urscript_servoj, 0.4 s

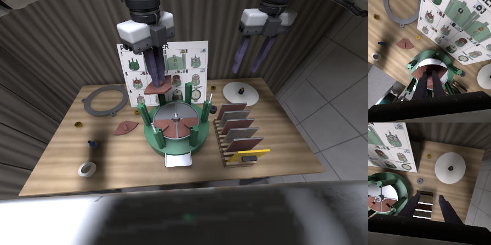R joints 105 36 -92 71 -81 100 -146, 555 -253 258, 0 0 -100, 2 -100 0, 62. L joints 108 18 -92 80 106 -96 110, 489 62 264, 0 0 -100, 73 -69 0, 15. Torso joints 330. Base. Head -3 56. Camera 141 -4 527, 56 -3 -83, -5 -100 0
servoj([1.8295, 0.6324, -1.6075, 1.2399, -1.4093, 1.7469, -2.5420]) # right
rq_move(132) # right
servoj([1.8836, 0.3160, -1.6108, 1.4043, 1.8579, -1.6768, 1.9132]) # left
rq_move(224) # left
set_torso([0.330])
set_base([0.000, 0.000, 0.0000])
set_head([-0.0518, 0.9772])

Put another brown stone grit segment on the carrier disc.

servoj([1.8282, 0.6339, -1.6076, 1.2419, -1.4095, 1.7454, -2.5417]) # right
servoj([1.7896, 0.3285, -1.6752, 1.4676, 1.7828, -1.5582, 1.9420]) # left
rq_move(255) # left
set_base([0.000, 0.000, 0.0001])
set_head([-0.0501, 0.9764])
